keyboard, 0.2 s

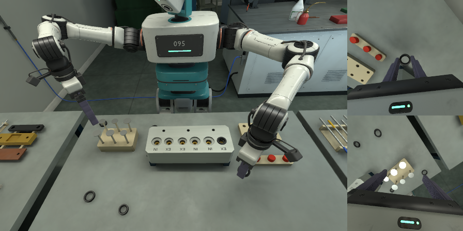R -373 437 477, 0 100 0, -64 0 77, 128. L 212 560 275, 0 100 -1, -69 0 -72, 40. Base. Camera 664, -5 71 71, 100 7 0

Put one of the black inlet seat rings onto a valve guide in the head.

L> a20 r29 w22 x10
